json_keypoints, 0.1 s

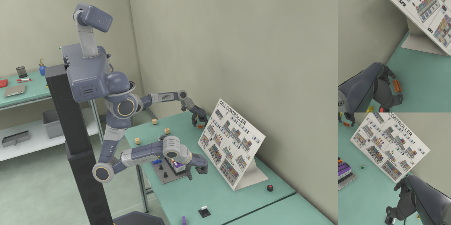R 329 -318 142, 0 0 -100, 100 9 1, 32, tips 15 14 124, 15 79 125, 6 44 74, -10 40 66, -21 39 59. L 615 202 24, 0 0 -100, -86 51 0, 32, tips 15 -14 124, 15 -79 125, 6 -44 74, -10 -40 66, -22 -39 60. Base. Camera -68 -1171 986, 29 82 -49, 92 -38 -9
{"right": {"points": [328.6, -318.7, 261.9, 303.4, -320.4, 141.8, 355.1, -315.8, 142.0], "thumb": [14.8, 14.4, 124.2], "index": [14.9, 79.0, 125.1], "middle": [6.2, 43.7, 74.0], "ring": [-9.9, 40.3, 65.9], "little": [-21.0, 39.0, 59.5]}, "left": {"points": [615.3, 201.5, 143.5, 593.0, 214.9, 23.5, 637.7, 188.2, 23.5], "thumb": [15.0, -14.1, 123.8], "index": [14.7, -78.8, 125.1], "middle": [6.0, -43.7, 73.9], "ring": [-10.0, -40.3, 65.9], "little": [-21.6, -38.7, 59.7]}, "base": [0.0, 0.0, 0.000]}

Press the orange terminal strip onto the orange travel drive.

{"right": {"points": [328.8, -318.7, 261.8, 303.5, -320.4, 141.7, 355.2, -315.8, 141.9], "thumb": [14.9, 13.9, 124.2], "index": [15.0, 78.6, 125.0], "middle": [6.2, 43.7, 74.1], "ring": [-9.9, 40.3, 65.2], "little": [-20.7, 39.0, 59.5]}, "left": {"points": [615.4, 201.6, 143.6, 596.5, 213.0, 23.6, 634.5, 190.3, 23.6], "thumb": [15.0, -22.1, 123.9], "index": [14.7, -70.8, 125.1], "middle": [6.5, -43.1, 73.8], "ring": [-10.0, -40.3, 66.0], "little": [-21.4, -38.6, 59.7]}}
